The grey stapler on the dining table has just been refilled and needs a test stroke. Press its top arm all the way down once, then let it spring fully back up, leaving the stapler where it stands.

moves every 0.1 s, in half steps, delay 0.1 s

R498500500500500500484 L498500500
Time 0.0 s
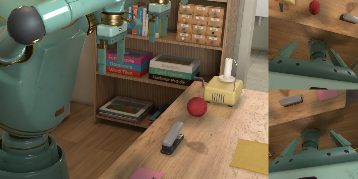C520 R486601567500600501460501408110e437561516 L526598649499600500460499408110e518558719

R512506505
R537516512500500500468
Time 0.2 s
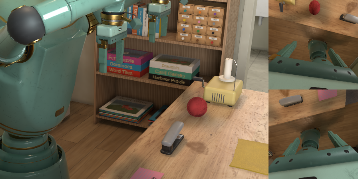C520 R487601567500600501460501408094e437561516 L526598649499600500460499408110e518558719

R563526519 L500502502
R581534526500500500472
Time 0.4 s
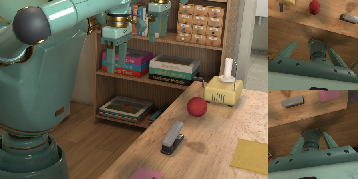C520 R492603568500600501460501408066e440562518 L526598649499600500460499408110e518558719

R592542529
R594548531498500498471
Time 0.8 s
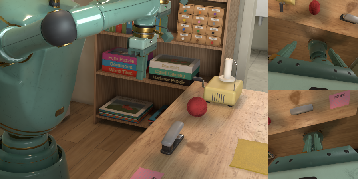C520 R512612574499600500460500408009e455564527 L526598649499600500460499408110e518558719

R586560527
R582568528
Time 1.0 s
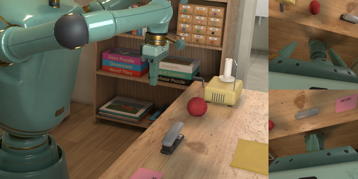C520 R524619578499600500460500408000e465569537 L526598649499600500460499408110e518558719

R576576526
R565584523
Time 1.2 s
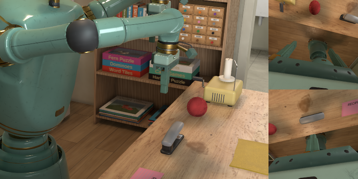C520 R532627581499600500460500408000e471574543 L526598649499600500460499408110e518558719

R551584517
R535578512
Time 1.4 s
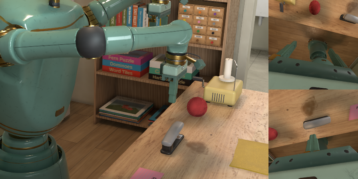C520 R537634583499600500460500408000e474577546 L526598649499600500460499408110e518558719

R519564509
R508550506
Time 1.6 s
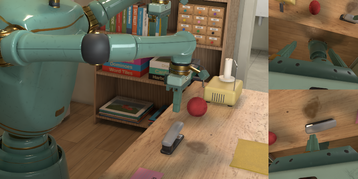C520 R540642584499600500460500408000e476583550 L526598649499600500460499408110e518558719

R502530502
R500514500
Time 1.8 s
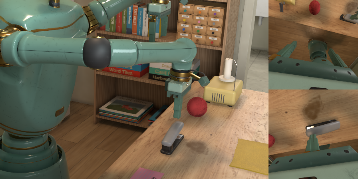C520 R541647584500600500460500408000e477586551 L526598649499600500460499408110e518558719

hold
hold
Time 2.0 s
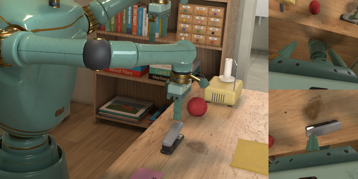C520 R541648584500600500460500408000e477587551 L526598649499600500460499408110e518558719

hold
R498502500
R496506498498500500500
R496510498
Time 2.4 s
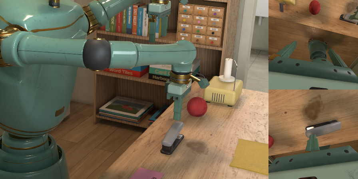C520 R541648584500600500460500408000e477587550 L526598649499600500460499408110e518558719

R498512500
R498512500
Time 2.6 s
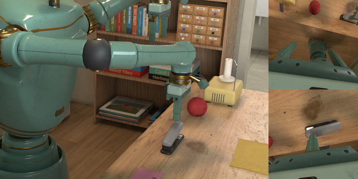C520 R541649584500600500460500408000e477588550 L526598649499600500460499408110e518558719

R498512502
R500512502
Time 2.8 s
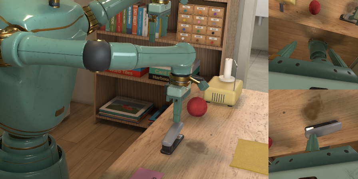C520 R541650584500600500460500408000e477588550 L526598649499600500460499408110e518558719

R500512502
R500512502
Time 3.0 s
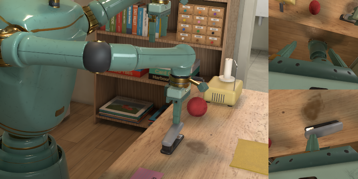C520 R541651584500600500460500409000e477589551 L526598649499600500460499408110e518558719

R500514502
R500514502
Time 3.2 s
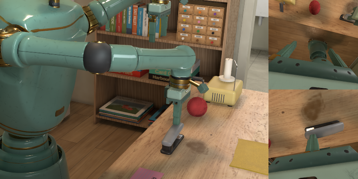C520 R541653584500600500460500408000e478590551 L526598649499600500460499408110e518558719

R500514502
R500514502
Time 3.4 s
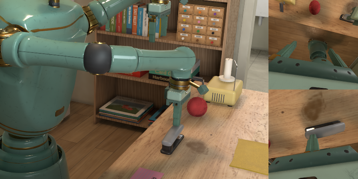C520 R541654585500600500460500408000e478591551 L526598649499600500460499408110e518558719

R498516502
R498516502
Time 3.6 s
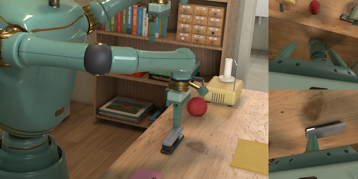C520 R541654585500600500460500408000e478591552 L526598649499600500460499408110e518558719

R498516502
R500520502
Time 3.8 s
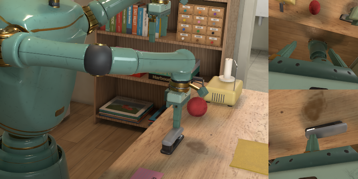C520 R541655585500600499460500408000e478591552 L526598649499600500460499408110e518558719

R500502500
hold
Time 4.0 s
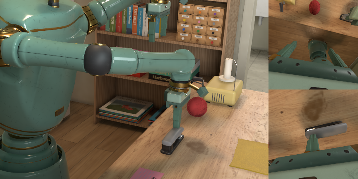C520 R541655585501600499460499409000e478591552 L526598649499600500460499408110e518558719

R498502500
hold
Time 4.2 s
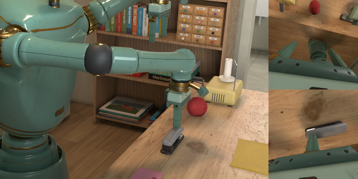C520 R541655585500600499460499408000e478591552 L526598649499600500460499408110e518558719

hold
R500506500
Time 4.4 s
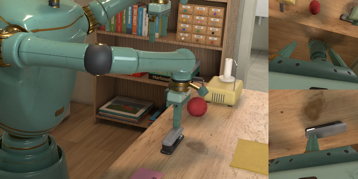C520 R541655585500600499460499408000e478591552 L526598649499600500460499408110e518558719

R498502498
R496488496
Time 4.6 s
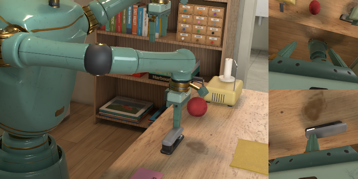C520 R541655585500600499460499408000e478591552 L526598649499600500460499408110e518558719

R496472492
R495458490
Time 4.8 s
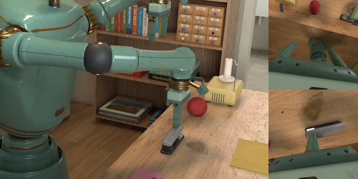C520 R541652584500600499460500409000e477589551 L526598649499600500460499408110e518558719

R493446490500498500540
R492428494500500500540
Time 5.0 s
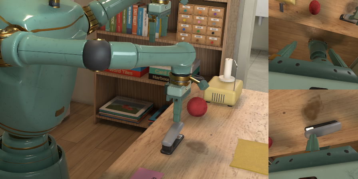C520 R540646583500600499460500408000e477585550 L526598649499600500460499408110e518558719

R490414497500500500540
R486412497500500500540
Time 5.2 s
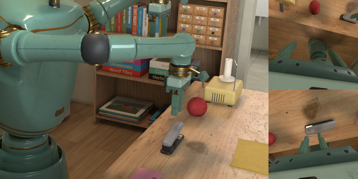C520 R539637583500600499460500408040e475580549 L526598649499600500460499408110e518558719

R478416497500500500540
R474428497500500502540
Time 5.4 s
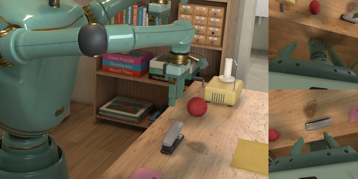C520 R537627582501600499460500408080e474574548 L526598649499600500460499408110e518558719

R474444497
R480464497
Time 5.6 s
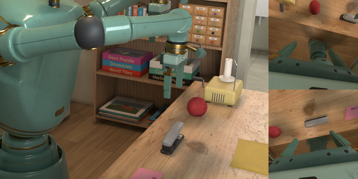C520 R535622582500600500460500408110e473571547 L526598649499600500460499408110e518558719

R488480499
R494492500
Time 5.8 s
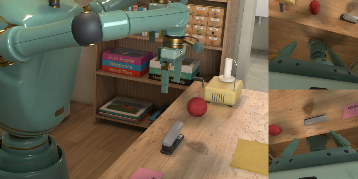C520 R533618582500600500460500408110e471568546 L526598649499600500460499408110e518558719

hold
R498500500
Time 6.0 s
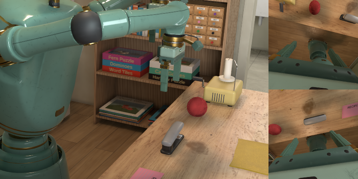C520 R533618582500600500460499408110e471568546 L526598649499600500460499408110e518558719

hold
hold
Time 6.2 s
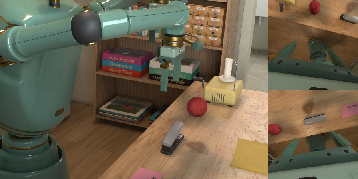C520 R533618582500600500460499408110e471568546 L526598649499600500460499408110e518558719

hold
hold
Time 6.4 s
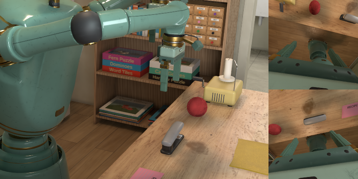C520 R533618582500600500460499408110e471568546 L526598649499600500460499408110e518558719

hold
hold
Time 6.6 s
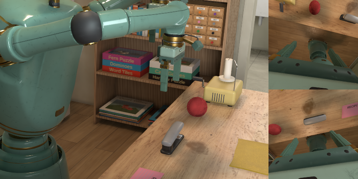C520 R533618582500600500460499408110e471568546 L526598649499600500460499408110e518558719

done
